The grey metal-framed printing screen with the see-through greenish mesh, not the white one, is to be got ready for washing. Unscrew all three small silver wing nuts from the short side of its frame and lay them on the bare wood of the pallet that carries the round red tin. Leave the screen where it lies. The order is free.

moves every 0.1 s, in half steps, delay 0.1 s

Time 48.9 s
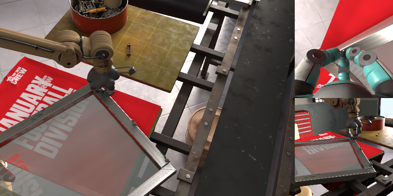C554 R473737431501600500477500403013t500483617i514508619m485508620e375643413

R500496500500390500500t500503499i493496496m506496496
R500498500500390500500i492495495m507496495
R500498500500390500500t500503499i491495494m507496495
R499498501499390501500t500503498m507496495
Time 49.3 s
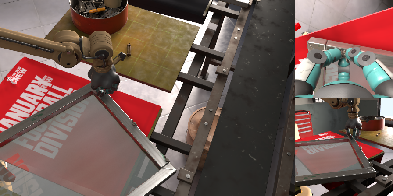C554 R473736431501600500555500416010t500484617i513507619m487508620e375642413

R499498501499390501500i491494494m508496496
R499498501500388500500i491494494m507496497
R499498501500388500500i491494494
R499500501500390500500t500503498i492495495m509495494
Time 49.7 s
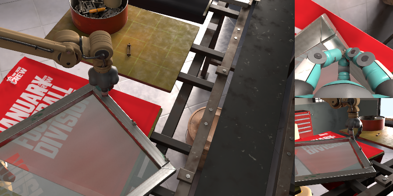C554 R473736431501600500598499482009t500484617i512507620m487507620e375642413

R500500503499390501500
R500500500499390501500
R500502500499390501500
R499500501500390500500
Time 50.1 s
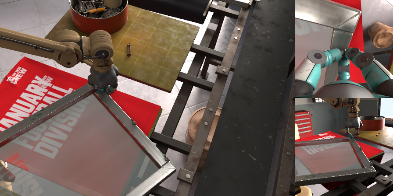C554 R473736431500600500581500559008t500485617i512507620m488507620e375643413

R497500500500390500500i491495494
R497500500499390499500
R497500500497390500500
R499502499497390500500
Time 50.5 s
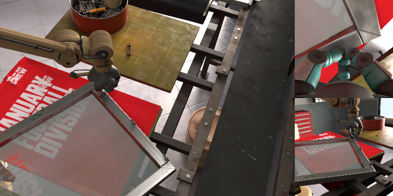C554 R473736431501600500523499597008t500485617i512507620m488507620e375642413

R499502499499390499500
R499500499500390500500
R500500497500390500500
R500502497499390499500
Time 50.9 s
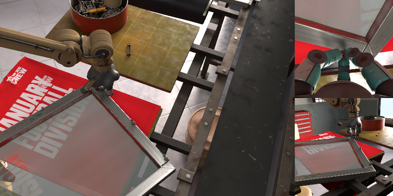C554 R473736431500600500437500578008t500485617i512507620m488507620e375643413

R499502496499390499500
R500502497499388499500
R500502497499396499500
R500500497500434500500
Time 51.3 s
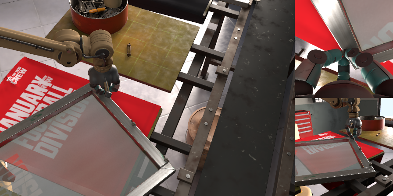C554 R473736431500600500401500510008t500485617i512507620m488507620e375642413

R500502497500476500500
R500502497
hold
hold
Rt500499500i497498496m503498497
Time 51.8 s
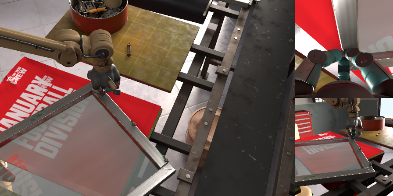C554 R473736431500600500400500499008t500485617i512507620m488507620e375643413

Rt500490502i509505501m493504500
R500502497t500487502i514508499m484509501
Rt500485503i518510501m484510500
R500500497t500489502i513507500m484509500
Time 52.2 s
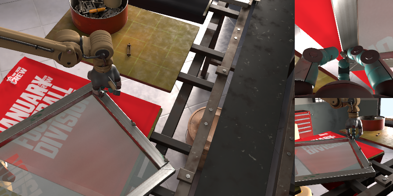C554 R473736431500600500400500499024t500476618i519511620m482511620e375643413

R500500500501506499500i507504500m492505500
R500500500503542500500t500497500
R500498500501582501500m499500500
R499498499500604500500
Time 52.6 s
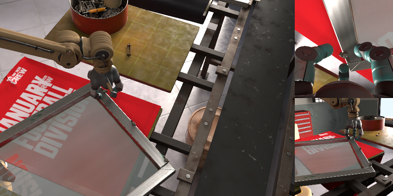C554 R473736430500600501404500529045t500467620i528516620m471517620e375643413

R500500500500608500500
R500500500500610500500
R500498500501610501500
R500498500501610501500
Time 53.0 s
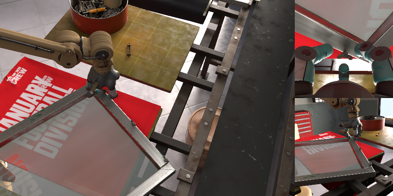C554 R473737430501600500446500584045t500467620i528516620m471516620e375643413

R499498499500610500500
R499500499500610500500
R499500501500610500500
R500500500501608501500
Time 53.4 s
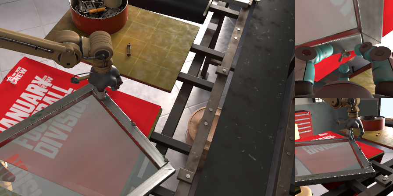C554 R473736430501600500533500594045t500467620i528516620m471516620e375642413

R500498500501608501500
R500498500500610500500
R500500500500610500500
R500500500500608500500
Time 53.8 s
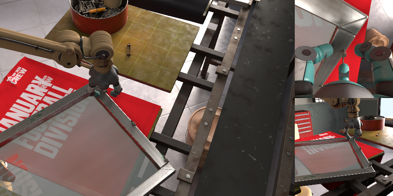C554 R473736431500600500586500550045t500467620i528516620m471516620e375643413

R499500499501610501500
R499498499501610501500
R499498499500610500500
R500500500500610500500
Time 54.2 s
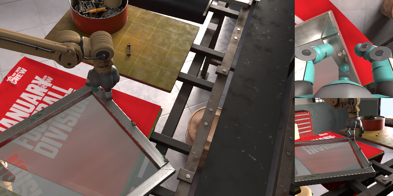C554 R473736430500600500593500463045t500467620i528516620m471516620e375643413

R499500501501608499500
R500498500500608500500
R499498499500610500500
R500500500500610500500
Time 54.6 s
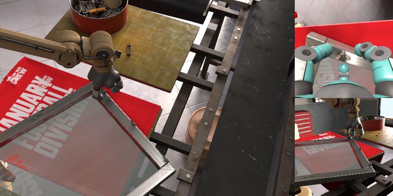C554 R473736430500600500538500408045t500467620i528516620m471516620e375643413

R500500500500610500500
R500498500500610500500
R497498500500604500500
R497498500500568500500
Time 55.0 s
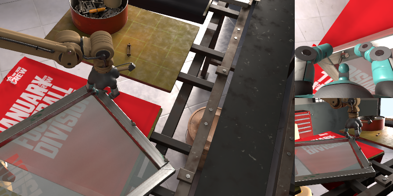C554 R473736430500600500461500408045t500467620i528516620m471516620e375643413

R500500500500528500500
R500500500
hold
hold
hold
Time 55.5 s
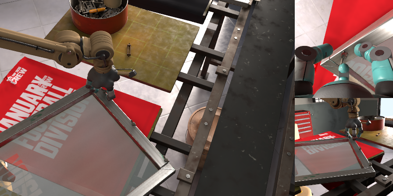C554 R473736430500600500450500414045t500467620i528516620m471516620e375643413

R500498500500498500500t500503500i497498500m503499500
Rt500507500i494497500m506497500
R499498499500498500500t500510500i491495500m508495500
R499500499500498500500t500511500i490494502m510494502
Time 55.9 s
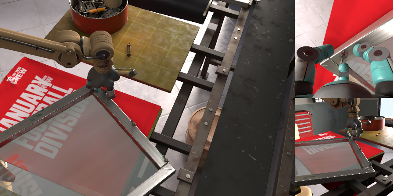C554 R473736430500600500451500413035t500472620i524514620m475514620e375643413

R499500499500498500500t500506500i492495503m510494503
R500498500500496500500t500506500i494496502m506496501
Ri495497500m506497500
Rt500503498i493496496m507496496
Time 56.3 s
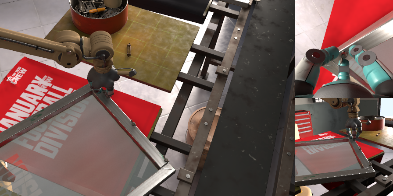C554 R473736430500600500452500412020t500480620i518510624m482510623e375643413

R499500501500498500500t500504497i490494494m510494494
R499498501500490500500t500501500i497499499m505497498
R499498501500454500500m504498499
R499498501500416500500t500498501m500500501
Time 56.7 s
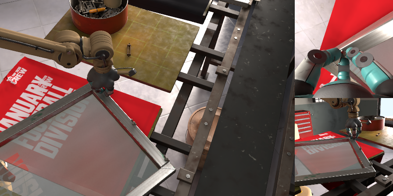C554 R473736430500600500465500406012t500482619i514508622m487508622e375643413

R500500500500396500500t500501498i496497497m504498497
R500500500500392500500t500504497i491495494m507496495
R500500500500390500500t500500501i499499500m498501501
R499498501500390500500
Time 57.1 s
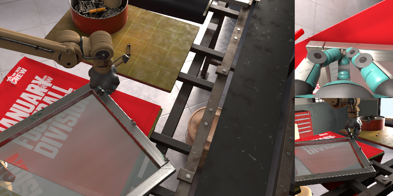C554 R473736430500600500541500409008t500483618i512507621m489506620e375643413

R499498501500390500500m495503503
R499498501500392500500t500499501i502501500
R499500501500392500500
R499500501500390500500i502501500m501500500
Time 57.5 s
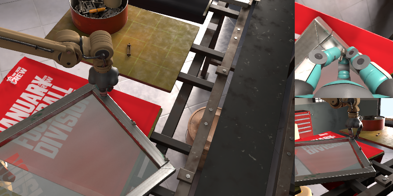C554 R473736430500600500594500466014t500482620i514508622m484509623e375642413

R499498499500390500500
R499498499500392500500
R499498499500392500500
R499500499500392500500i502501501
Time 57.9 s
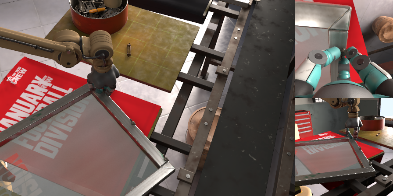C554 R473736431500600501590499544013t500481620i514508622m485508623e375642413

R499500499500390500500
R499498499497390500500i502501500
R499498499499390499500
R497500497500392500500
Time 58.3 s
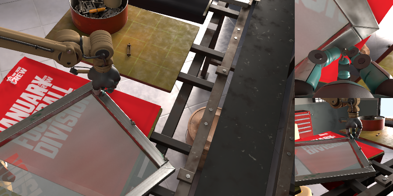C554 R473736431500600500530500595015t500481620i515509623m485509623e375642413

R499500496500392500500
R500500494499390499500i501501500
R500498497499390499500i502501500
R499498499499390499500i502501500
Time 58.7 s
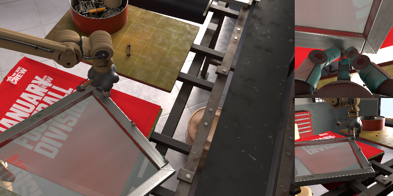C554 R473736430500600500453500588013t500481620i514508622m485509623e375642413

R500498500500392500500
R500498500500392500500i503502501
R500500500500390500500i503502501
R499500499499398499500i503502501
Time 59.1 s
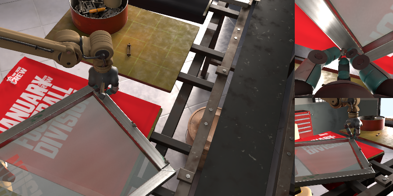C554 R473736430500600500404500528014t500481620i514508622m485509623e375642413

R500500500499436499500
R500500500500476500500
hold
R500498500500500500500
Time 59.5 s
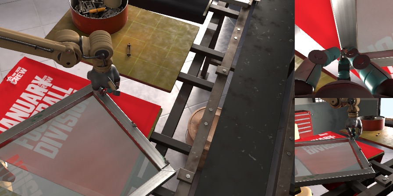C554 R473736430500600500400500499014t500481620i514508622m485509623e375642413

Rt500499500i503502502m499500500
R501500501t500495499i509505499m494503497
Rt500492499i512507497m491505497
Rt500489500i518510495m488507498
Rt500489500i522513495m488507499
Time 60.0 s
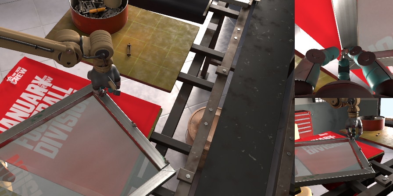C554 R473736431500600500400500499020t500478619i518510622m484509620e375642413

Ri509505499m491505500
Ri501501501
hold
Ri496498501
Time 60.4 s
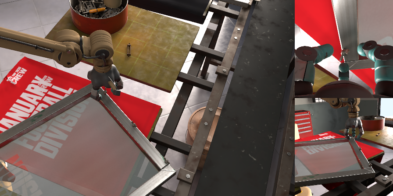C554 R473736431500600500400500499046t500467619i532518619m473516619e375642413

hold
hold
hold
R500500500500508500500
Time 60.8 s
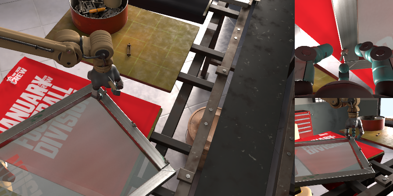C554 R473736431500600500400500499045t500467619i529517620m472516620e375642413

R500500500500544500500
R500500500500584500500
R499498499500606500500
R499498499500610500500
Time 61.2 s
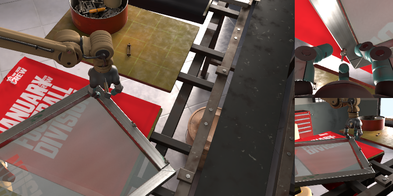C554 R473736430500600500413500549045t500467619i529517620m472516620e375643413

R500500500500608500500
R500500500500608500500
R500500500500610500500
R500498500500610500500
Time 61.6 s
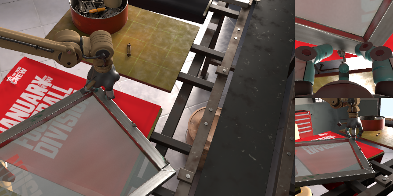C554 R473736430500600500474500597045t500467619i529517620m472516620e375643413

R500498500500610500500
R500500500500610500500
R499500499500610500500
R499498499501610499500
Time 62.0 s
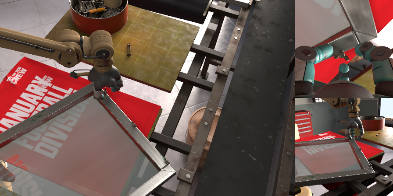C554 R473736430500600499552500585045t500467619i529517620m472516620e375643413

R500498500501610499500
R500500500500610500500
R499500501501608501500
R499498501500608500500
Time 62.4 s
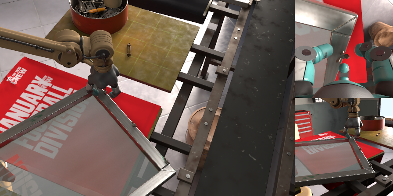C554 R473736431500600500598500521045t500467619i529517620m472516620e375643413

R499498499500610500500
R499500499500610500500
R500500500501610499500
R500498500501610499500
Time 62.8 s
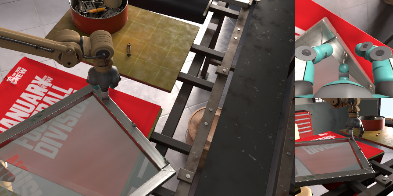C554 R473736430500600500588500453045t500467619i529517620m472516620e375643413

R499498499500610500500
R499500499500608500500
R500500500500608500500
R500498500500610500500
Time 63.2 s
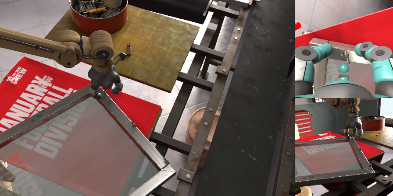C554 R473736430500600500528500404045t500467619i529517620m472516620e375643413

R500498500500610500500
R500500500500602500500
R499500501500564500500
R497498500500524500500
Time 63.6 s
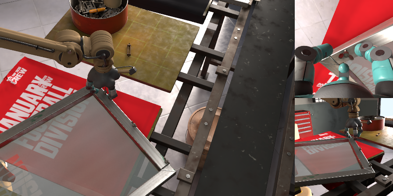C554 R473736431500600500452500412045t500467619i529517620m472516620e375643413

hold
hold
R501500499500502500500t500501500i498499500m501499500
R501500499500504500500t500505500i495497500m504497500
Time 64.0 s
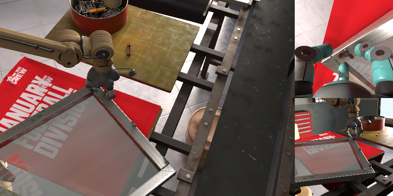C554 R473736430500600500450500413045t500467619i529516620m472516620e375643413

R501500499500506500500t500508500i492496500m507496500
R499500499500506500500t500511500i490494500m510494500
R499500499500506500500t500511500i489494503m511494503
R500498497499506499500t500505500i494497500m507496502
